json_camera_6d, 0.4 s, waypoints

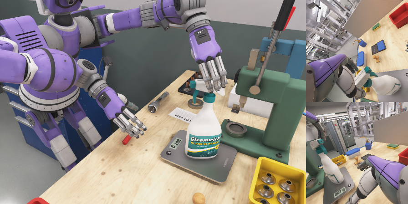R -46 50 704, 71 50 50, 23 51 -83, 96, tips 15 -13 123, 21 104 125, 4 106 125, -12 107 122. L 152 -56 607, 35 80 50, -2 -52 85, 60, tips 15 -10 124, 21 -84 125, 4 -84 125, -13 -85 121. Camera 555, 0 -85 -52
{"right": {"position": [-0.046, 0.050, 0.704], "rotation": [0.664, -0.706, -0.246, 0.230, 0.507, -0.831], "gripper": 0.096, "thumb": [0.015, -0.013, 0.123], "index": [0.021, 0.104, 0.125], "middle": [0.004, 0.106, 0.125], "ring": [-0.012, 0.107, 0.122]}, "left": {"position": [0.152, -0.056, 0.607], "rotation": [-0.938, 0.304, 0.165, -0.020, -0.523, 0.852], "gripper": 0.060, "thumb": [0.015, -0.010, 0.124], "index": [0.021, -0.084, 0.125], "middle": [0.004, -0.084, 0.125], "ring": [-0.013, -0.085, 0.121]}}

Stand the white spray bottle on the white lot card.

{"right": {"position": [-0.046, 0.050, 0.704], "rotation": [0.669, -0.700, -0.249, 0.221, 0.508, -0.832], "gripper": 0.096, "thumb": [0.015, -0.013, 0.123], "index": [0.021, 0.106, 0.124], "middle": [0.004, 0.106, 0.126], "ring": [-0.012, 0.107, 0.122]}, "left": {"position": [0.141, -0.079, 0.593], "rotation": [-0.941, 0.297, 0.162, -0.019, -0.523, 0.852], "gripper": 0.060, "thumb": [0.015, -0.009, 0.124], "index": [0.021, -0.084, 0.125], "middle": [0.004, -0.085, 0.125], "ring": [-0.013, -0.085, 0.121]}}
